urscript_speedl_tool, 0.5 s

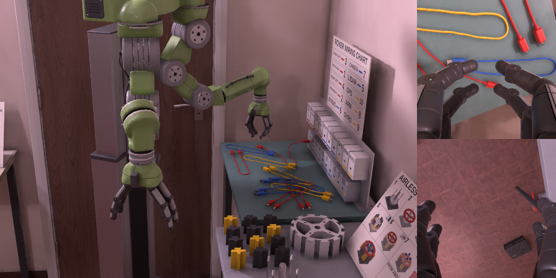R -153 653 1142, 0 100 0, 96 0 -29, 126, tips 18 -74 147, 18 74 147, -18 74 147, -18 -74 147. L 225 821 2159, 0 100 1, -90 0 44, 22, tips 18 19 147, 18 -19 146, -18 -18 147, -18 18 147. Base. Camera 918, 0 37 93, 100 -1 0

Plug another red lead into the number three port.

speedl(in_tool([-0.001, 0.000, 0.000, 0.00, 0.00, 0.00]), a=5) # right
rq_move(0) # right
set_thumb([0.000, 0.000, 0.000]) # right
set_index([0.000, 0.000, 0.000]) # right
set_middle([0.000, 0.000, 0.000]) # right
set_ring([0.000, 0.000, 0.000]) # right
speedl(in_tool([0.064, 0.076, 0.011, 0.01, 0.01, -0.67]), a=5) # left
rq_move(212) # left
set_thumb([0.000, 0.000, 0.000]) # left
set_index([0.000, 0.000, 0.000]) # left
set_middle([0.000, 0.000, 0.000]) # left
set_ring([0.000, 0.000, 0.000]) # left
set_base([0.000, 0.000, 0.000])
